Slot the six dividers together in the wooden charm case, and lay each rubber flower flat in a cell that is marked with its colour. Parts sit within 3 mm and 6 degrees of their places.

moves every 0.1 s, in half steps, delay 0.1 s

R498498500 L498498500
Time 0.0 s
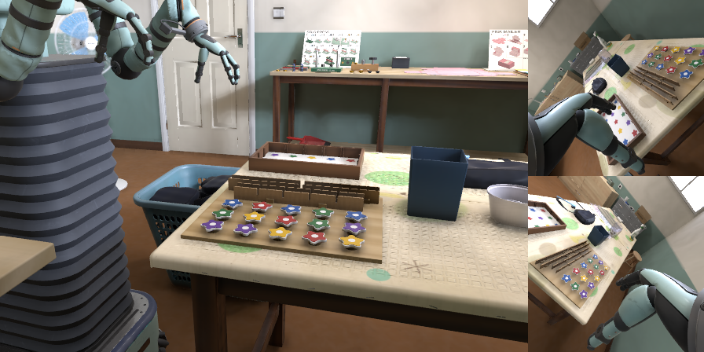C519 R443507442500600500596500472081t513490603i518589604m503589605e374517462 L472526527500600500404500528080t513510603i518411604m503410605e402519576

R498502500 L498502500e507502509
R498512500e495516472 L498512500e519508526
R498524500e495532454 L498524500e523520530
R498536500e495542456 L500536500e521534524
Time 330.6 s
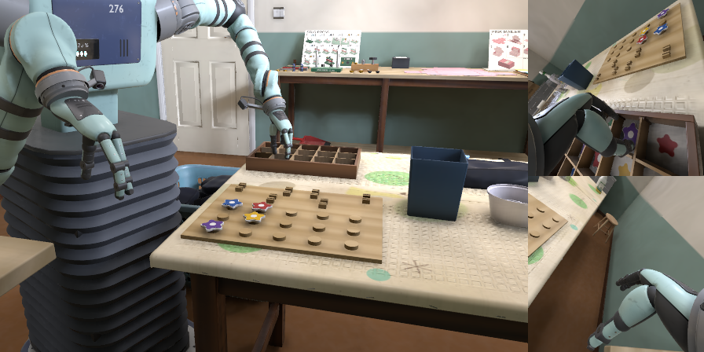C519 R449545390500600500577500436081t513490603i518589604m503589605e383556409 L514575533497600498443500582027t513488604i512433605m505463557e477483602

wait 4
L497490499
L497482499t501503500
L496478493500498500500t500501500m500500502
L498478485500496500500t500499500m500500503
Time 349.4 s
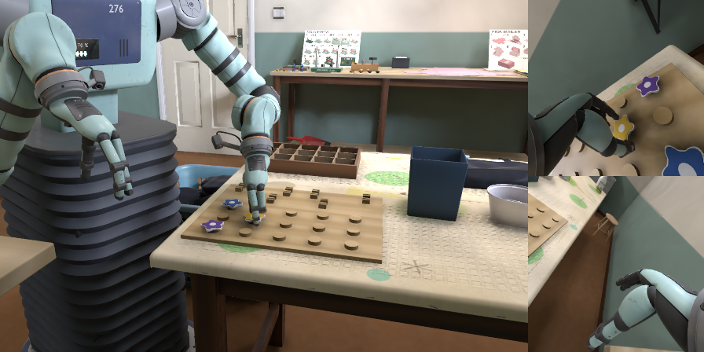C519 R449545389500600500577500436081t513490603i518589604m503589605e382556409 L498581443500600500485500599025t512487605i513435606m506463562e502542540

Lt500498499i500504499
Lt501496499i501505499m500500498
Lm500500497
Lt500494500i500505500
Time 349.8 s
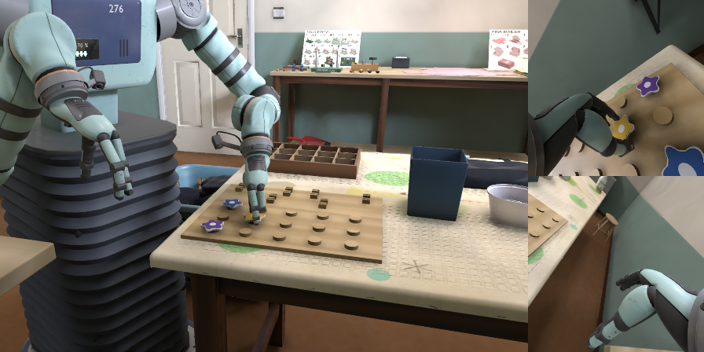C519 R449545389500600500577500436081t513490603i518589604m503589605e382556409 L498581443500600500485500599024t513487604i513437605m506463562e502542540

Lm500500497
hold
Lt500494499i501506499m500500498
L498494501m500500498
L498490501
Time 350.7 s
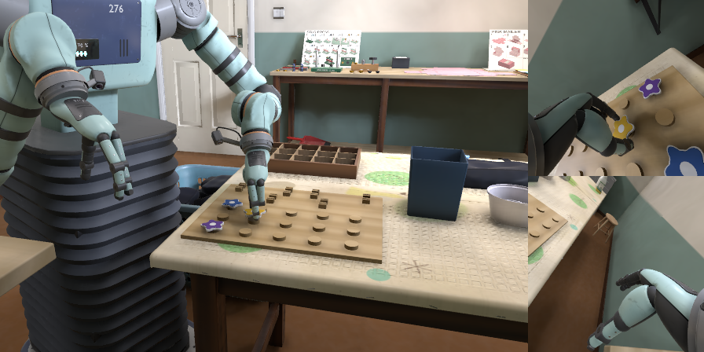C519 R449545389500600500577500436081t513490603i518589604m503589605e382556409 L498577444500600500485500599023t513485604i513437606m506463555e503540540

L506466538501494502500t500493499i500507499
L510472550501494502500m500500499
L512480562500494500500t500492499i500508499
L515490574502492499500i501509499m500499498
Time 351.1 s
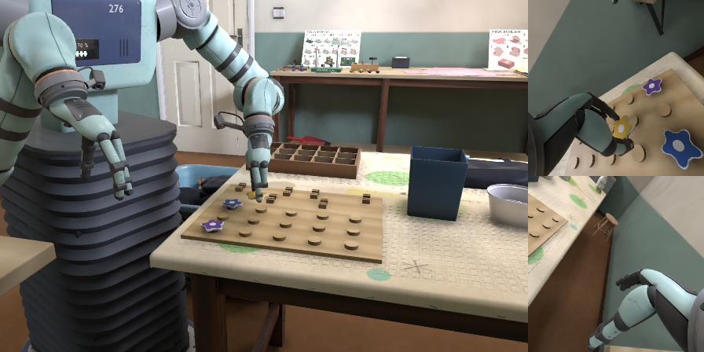C519 R449545389500600500577500436081t513490603i518589604m503589605e382556409 L500571453499600500481500598023t513485604i512437605m506463555e504535551

L515496583502490499500
L515496586500488500500t501491499
L514496589500488500500
L513498592502490499500
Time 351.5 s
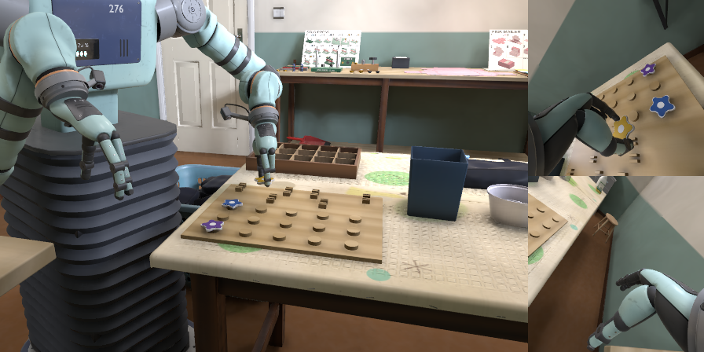C519 R449545390500600500577500436081t513490603i518589604m503589605e382556409 L504570471500600499473500596023t513485604i513438606m506462553e500526570

L513498592502490499500e468440581
L515498591501488502500
L517498590501488502500
L517498587502490499500
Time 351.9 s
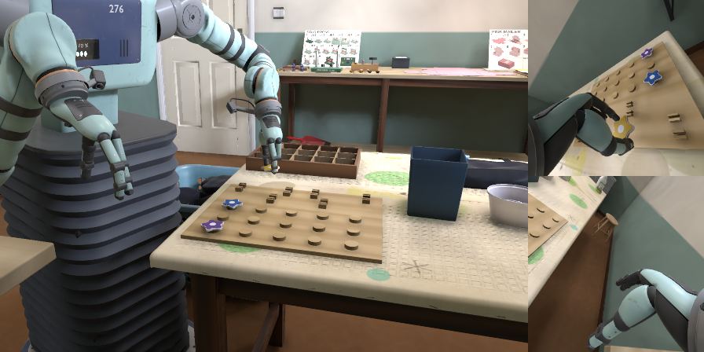C519 R449545390500600500577500436081t513490603i518589604m503589605e383556409 L508570492499600500465500594023t513485604i513438606m506462553e493510588

L516500588502490499500
L516498588502488499500
L516496588502488499500e456430537
Re499498498 L517496590502488499500
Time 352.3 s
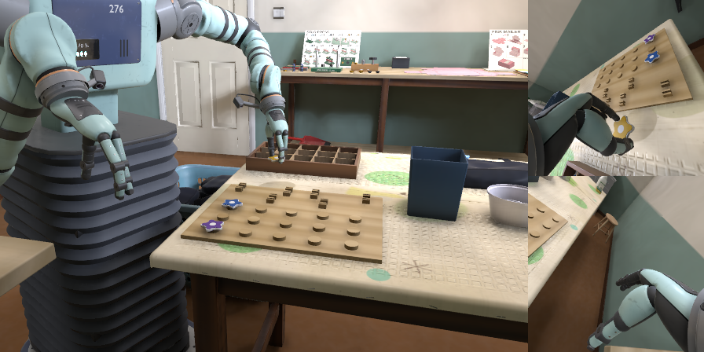C519 R449545390500600500577500436081t513490603i518589604m503589605e381555409 L512570511499600500457500590022t513485604i513438606m506462553e485492597

L516496592502488499500
L518498589500490500500
L520498583502490499500
L515502579502490499500e481458504
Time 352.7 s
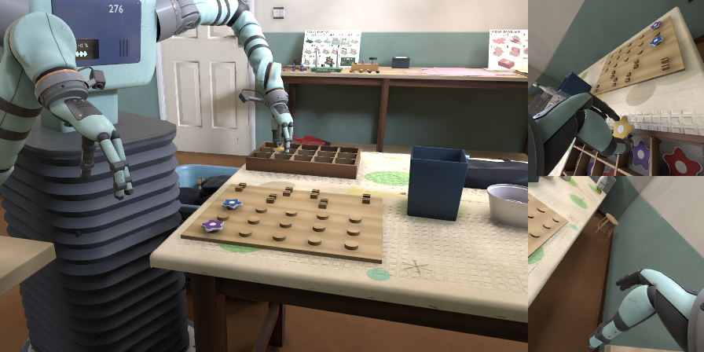C519 R449545390500600500577500436081t513490603i518589604m503589605e383556409 L516569531499600500450500587022t513485604i513438606m506462553e479477600

L509504568502490499500e477478508
L507504556502492499500e470500512
L504504539e473510513
L501504522500498500500
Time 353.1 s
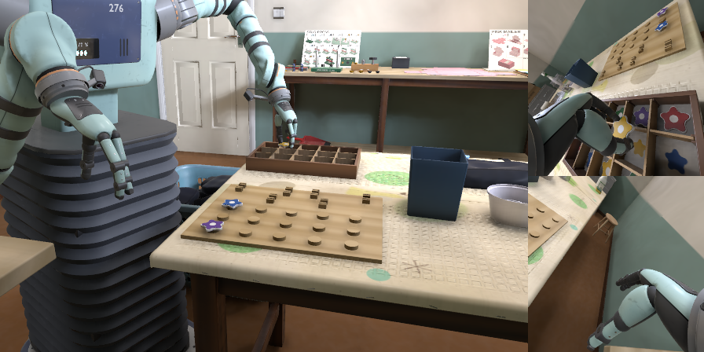C519 R449545390500600500577500436081t513490603i518589604m503589605e382555409 L518571543499600500445499584022t513485604i513438606m506462553e475474602

L500500512500498500500
L499498505502498499500
L498498501e490510503
hold
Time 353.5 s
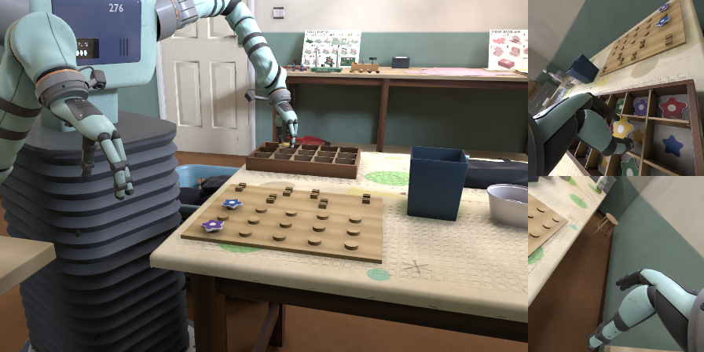C519 R449545390500600500577500436081t513490603i518589604m503589605e383556409 L519572546499600500444499583022t513485604i513438606m506462553e473475603

hold
hold
hold
hold
hold
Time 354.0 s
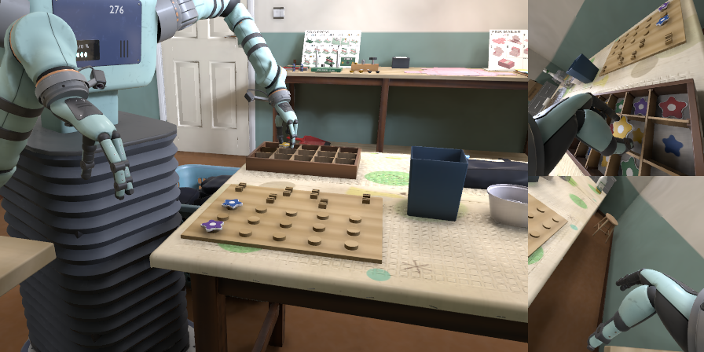C519 R449545390500600500577500436081t513490603i518589604m503589605e383556409 L519572546499600501444499583022t513485604i513438606m506462553e473475603

hold
L497496499e498502501
hold
hold
L497500499497500502500e504502500
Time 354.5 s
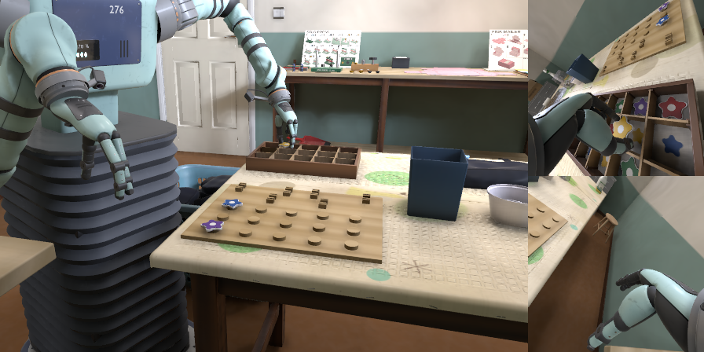C519 R449545390500600500577500436081t513490603i518589604m503589605e383556409 L519572546499600501444499583022t513485604i513438606m506462553e472475603

L497502499496498505500
L498504504496496505500
L497504502496496505500
L497506502
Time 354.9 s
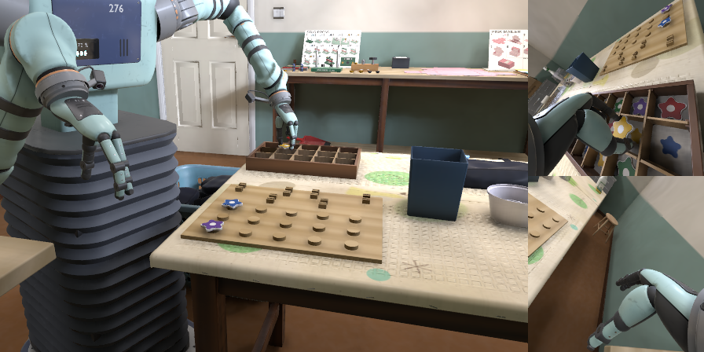C519 R449545390500600500577500436081t513490603i518589604m503589605e382556409 L518573547496600497442500581022t513485604i513438606m506462553e471478603

L497510502e489522504
Re502500499
hold
hold
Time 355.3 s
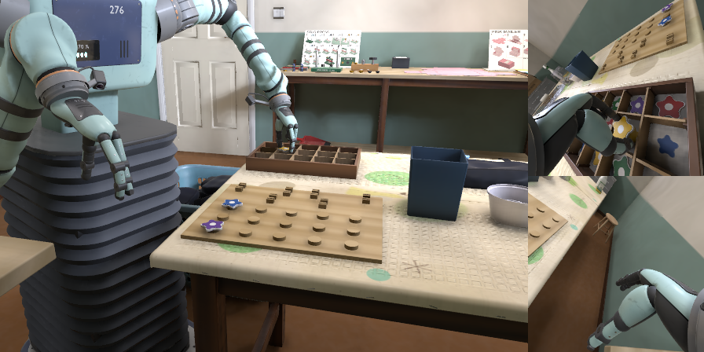C519 R449545390500600500577500436081t513490603i518589604m503589605e383556409 L518575547495600497442500581022t513485604i513438606m506462553e470480604

hold
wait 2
Lt500496499i501504499
Lt500501500i500501500
Li500499500
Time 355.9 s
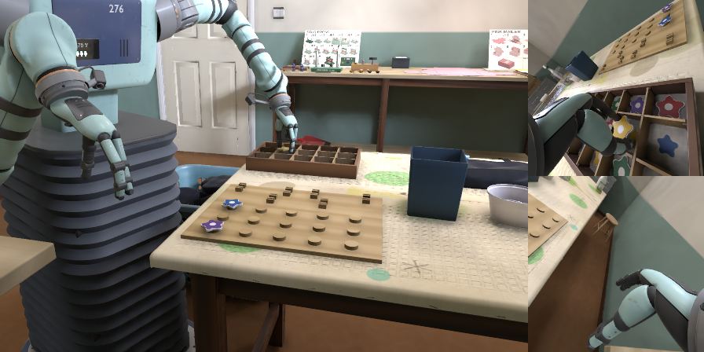C519 R449545390500600500577500436081t513490603i518589604m503589605e383556409 L518575547495600497442500581023t513485604i513437606m506462553e470480604

Lt500501500i500498500
Lt500502500i500498500
Lt500503500i500497500
Lt500502500i500497500m500500501
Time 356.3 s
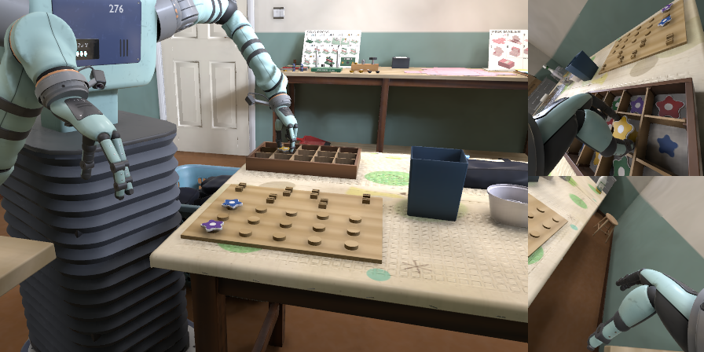C519 R449545390500600500577500436081t513490603i518589604m503589605e383556409 L518575547495600497442500581026t512487604i513435606m506462553e470480604

Li500498500m500501504
Lt500499500m500500505
Lm500500505
Lm500500505
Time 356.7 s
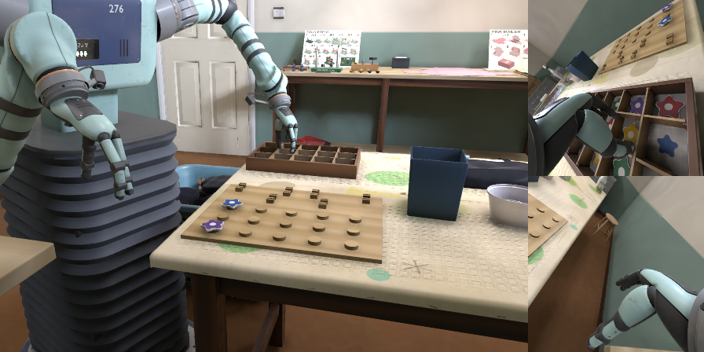C519 R449545390500600500577500436081t513490603i518589604m503589605e382556409 L518575547495600497442500581028t512488604i513433606m506462557e470480604

Lm500501504
hold
hold
L497490499
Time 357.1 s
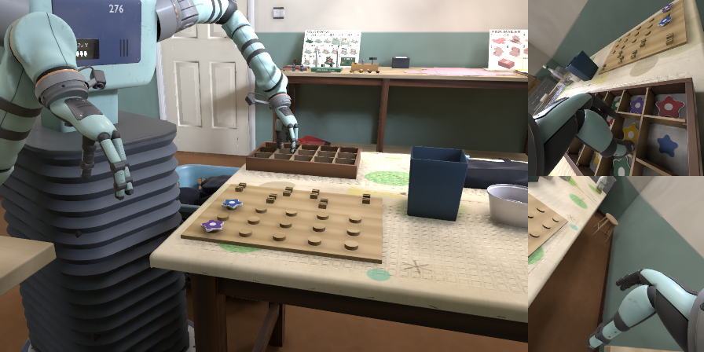C519 R449545390500600500577500436081t513490603i518589604m503589605e383556409 L518575547495600497442500581027t512488604i513433606m506463562e470480604

L497484499e484504504
L497478495
L498478485e497496502
L496484470500496500500e503508501
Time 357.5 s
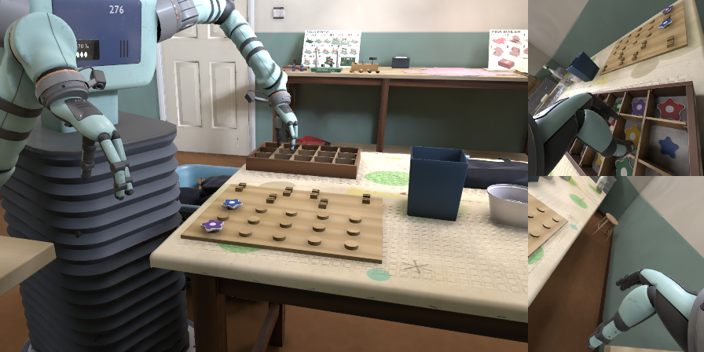C519 R449545390500600500577500436081t513490603i518589604m503589605e383556409 L518572546495600497442500581027t512488604i513433606m506463562e468479605

L495490455500494500500
L497492442500494500500
L499494434499492498500
L496498424501490497500
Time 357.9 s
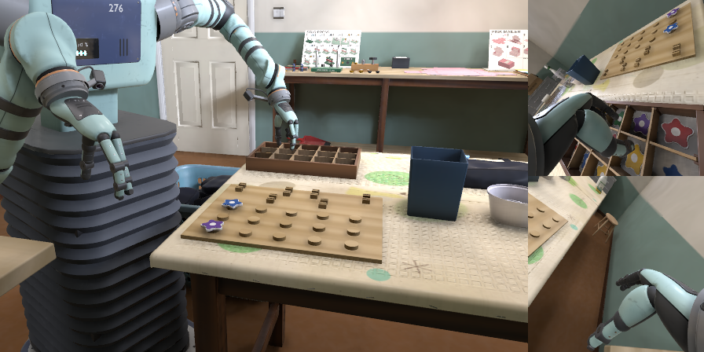C519 R449545390500600500577500436081t513490603i518589604m503589605e382555409 L518570535495600497439499579027t512488604i513433606m506463562e468491605

L492498414502490499500
L490496411500490500500i500501500
L487496413499490498500e521596460
L478496413499488498500
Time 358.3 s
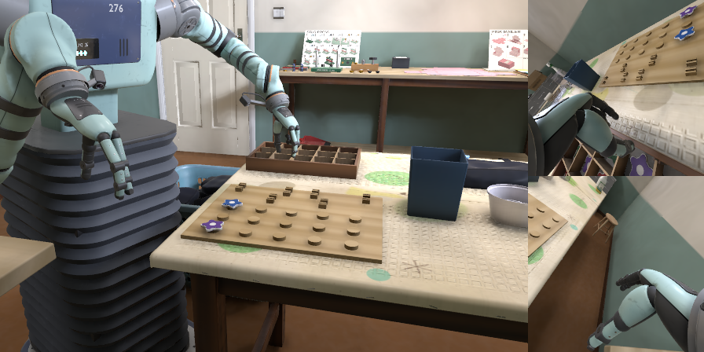C519 R449545390500600500577500436081t513490603i518589604m503589605e382556409 L517571517497600498433499574027t512488604i513433606m506463562e471513598

L472496415502490499500
L469494418502490499500
L468496424500490500500
L463496427500490500500
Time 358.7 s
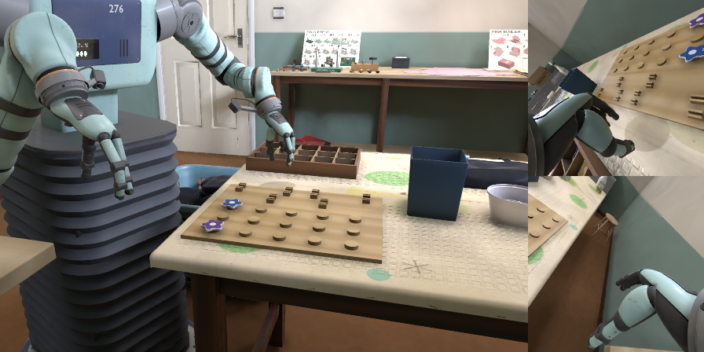C519 R449545390500600500577500436081t513490603i518589604m503589605e383556409 L511571498498600498426500568027t512488604i513434606m506463562e476532585

L458494427502490499500
L455496429501490497500
L453498430499490498500
L449498430500490500500
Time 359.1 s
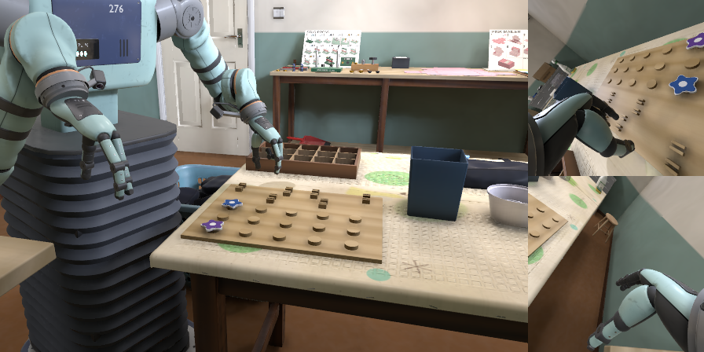C519 R449545389500600500577500436081t513490603i518589604m503589605e383556409 L502571482500600498421501562027t512488604i513434606m506463562e474548566

L444498431502492499500
L448502438502492499500
L455506445500492500500
L464510458500494500500
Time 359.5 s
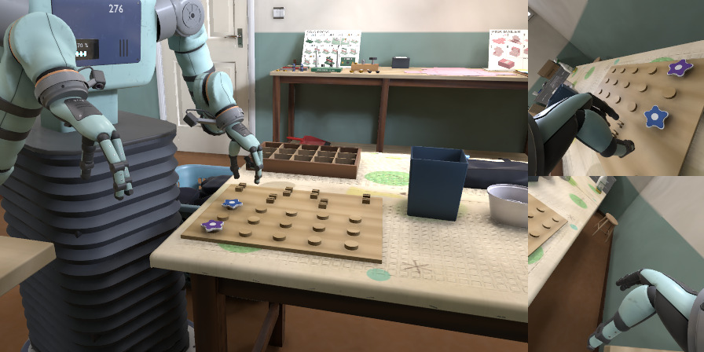C519 R449545389500600500577500436081t513490603i518589604m503589605e383556409 L491571467500600499417500556027t512488604i513434606m506463562e465558547

L474512471e489508469
L483508482500498500500
L491504492
L495502499
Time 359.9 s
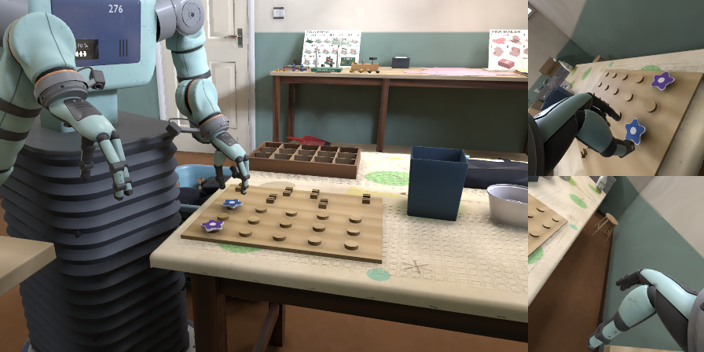C519 R449545389500600500577500436081t513490603i518589604m503589605e382556409 L486574461500600500416500554027t512488604i513434606m506463562e463560542

hold
hold
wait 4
L501498502
hold
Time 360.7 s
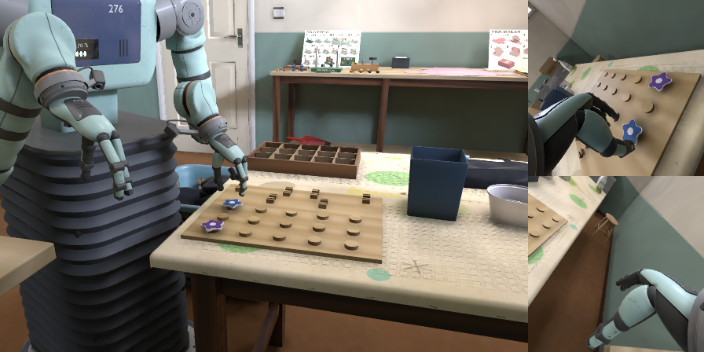C519 R449545389500600500577500436081t513490603i518589604m503589605e382556409 L486574461500600500416500554027t512488604i513434606m506463562e462560542

hold
hold
L500502500t500503500i500497500
L502508499
L504512500t500502500i500498500
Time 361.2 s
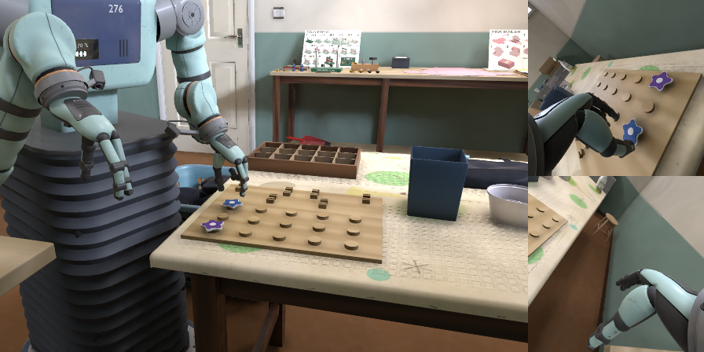C519 R449545389500600500577500436081t513490603i518589604m503589605e382556409 L486575461500600500416500554028t512489604i513432606m506463562e463559543

L503516501
L500516500
L499514503
L499512503e511496507
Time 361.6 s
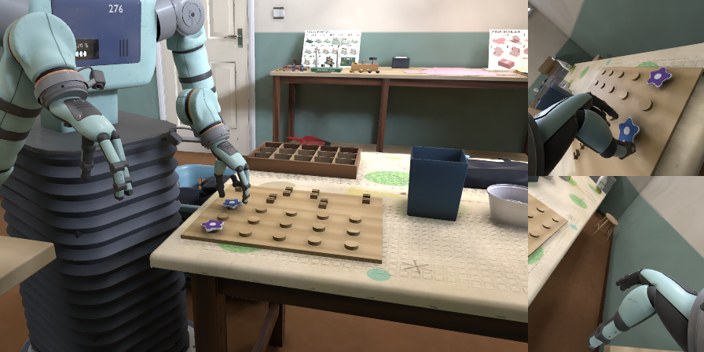C519 R449545389500600500577500436081t513490603i518589604m503589605e382556409 L487579460500600500416500554030t512490604i513431606m506463562e464559544

L498510501
hold
hold
hold
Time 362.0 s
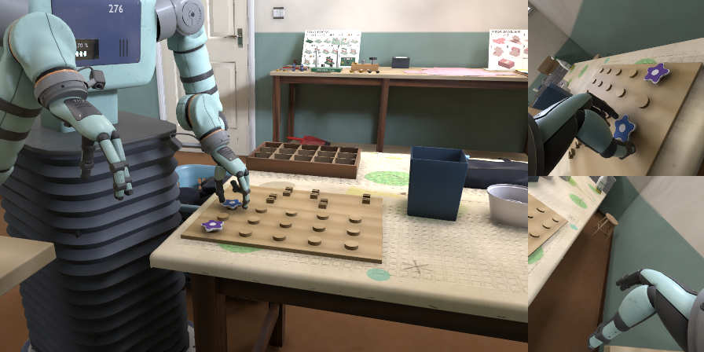C519 R449545389500600500577500436081t513490603i518589604m503589605e382556409 L487581461500600500416500554030t512490604i513431606m506463562e466558545

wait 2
Lt500494500i500505500
hold
Li500505500
Lt501500500i500502500
Lt500496499i500506499
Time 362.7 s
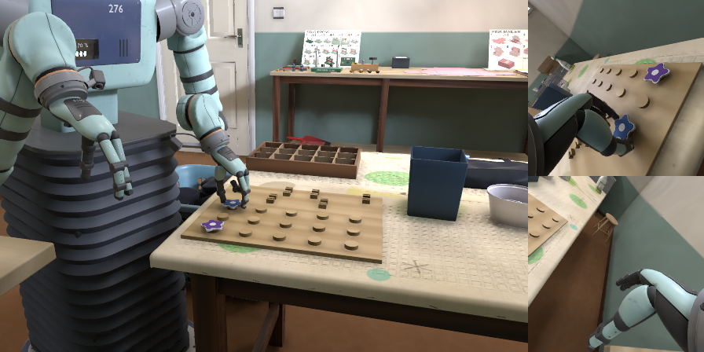C519 R449545389500600500577500436081t513490603i518589604m503589605e382556409 L487581461500600500416500554025t513486605i513435606m506463562e466558545

Lt501493499i501508499m500500497
hold
Lt500492499i501508499
Lt500491499m500500497
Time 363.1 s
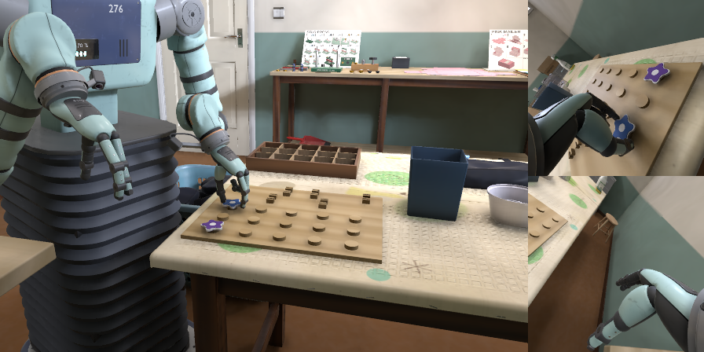C519 R449545389500600500577500436081t513490603i518589604m503589605e382556409 L487581461500600500416500554023t513486604i513437605m506463559e466558545

hold
Lm500500497
L500494500i501509499m500500497
L500490500
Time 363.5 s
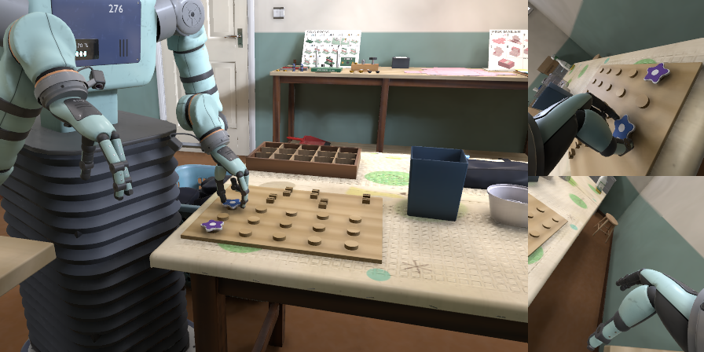C519 R449545389500600500577500436081t513490603i518589604m503589605e382556409 L487581461500600500416500554023t512485604i513437606m506463556e466559545

L499484503
L500476504m500499498
L506472510
L517470522499502498500
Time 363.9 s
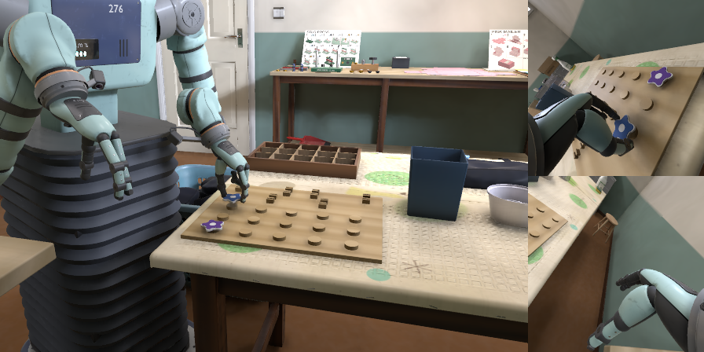C519 R449545389500600500577500436081t513490603i518589604m503589605e382556409 L488576461500600499416500554023t512485604i513437606m506462553e464559544

L528470532499504498500e522490527
L536472542500506500500
L544480553500508500500
L550490563500508500500e542460577
